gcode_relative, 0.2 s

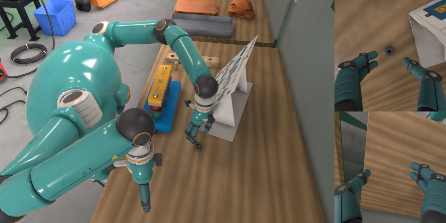R 285 -464 213, 0 -1 -100, -11 99 -1, 86, tips 0 -52 145, 12 51 147, -12 51 147. L 470 -186 79, 0 0 -100, 79 61 0, 54, tips 0 36 146, 12 -35 147, -12 -35 146. Base. Camera 342 -755 784, 1 70 -71, 100 -2 -1

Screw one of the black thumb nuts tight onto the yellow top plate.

T1 G91 G1 X0.0 Y0.0 Z0.0 A0.0 B0.0 C0.0 S86.6
T2 G91 G1 X0.4 Y0.2 Z-13.3 A0.0 B0.0 C0.0 S54.2
